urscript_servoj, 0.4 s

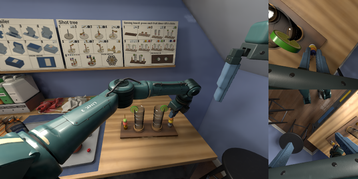R joints 120 29 -72 100 -55 115 -97, 338 -101 406, 0 0 -100, 0 100 0, 110. L joints 91 0 -96 52 80 -90 -72, 591 29 110, 15 21 -97, 82 -57 0, 15. Torso joints 434. Base. Head 26 29. Camera 111 40 510, 79 38 -48, 43 -90 0
servoj([2.1018, 0.5111, -1.2522, 1.7388, -0.9589, 2.0067, -1.6947]) # right
rq_move(0) # right
servoj([1.5847, 0.0032, -1.6720, 0.9160, 1.3954, -1.5724, -1.2642]) # left
rq_move(220) # left
set_torso([0.434])
set_base([0.000, 0.000, 0.0000])
set_head([0.4497, 0.4992])

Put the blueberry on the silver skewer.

servoj([2.1009, 0.5106, -1.2527, 1.7378, -0.9599, 2.0068, -1.6958]) # right
servoj([1.5715, -0.0028, -1.6754, 0.9030, 1.3879, -1.5635, -1.2595]) # left
rq_move(185) # left
